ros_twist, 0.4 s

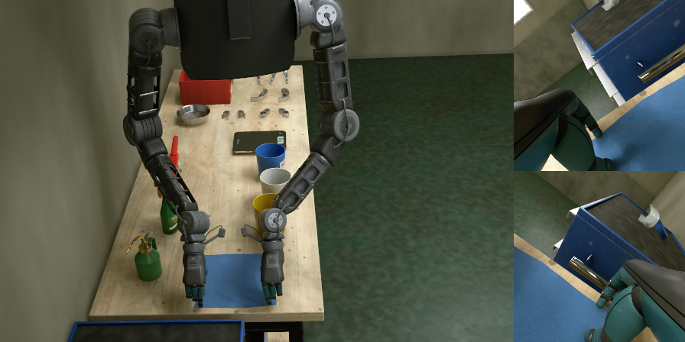R 383 -190 15, 1 -1 -100, 99 -16 1, 20, tips 15 22 124, 15 71 126, 6 44 74, -10 40 66. L 414 6 15, 0 0 -100, -99 16 0, 20, tips 15 -21 125, 15 -69 125, 6 -44 74, -10 -40 66. Base. Camera 1765 -173 1300, -84 10 -53, 15 99 -5

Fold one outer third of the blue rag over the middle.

right_twist: {linear: {x: 0.001, y: 0.000, z: -0.011}, angular: {x: 0.00, y: 0.00, z: 0.00}}
right_gripper: {position: 0.019}
right_thumb: {thumb_x: 0.002, thumb_y: 0.003, thumb_z: 0.000}
right_index: {index_x: 0.000, index_y: 0.000, index_z: 0.000}
right_middle: {middle_x: 0.000, middle_y: 0.000, middle_z: 0.000}
right_ring: {ring_x: 0.000, ring_y: 0.000, ring_z: 0.000}
left_twist: {linear: {x: 0.000, y: -0.001, z: -0.012}, angular: {x: 0.00, y: 0.00, z: 0.00}}
left_gripper: {position: 0.019}
left_thumb: {thumb_x: 0.001, thumb_y: -0.006, thumb_z: 0.000}
left_index: {index_x: -0.001, index_y: -0.005, index_z: 0.002}
left_middle: {middle_x: 0.000, middle_y: 0.000, middle_z: 0.000}
left_ring: {ring_x: 0.000, ring_y: 0.000, ring_z: 0.000}
cmd_vel: {linear: {x: 0.000, y: 0.000}, angular: {z: 0.000}}
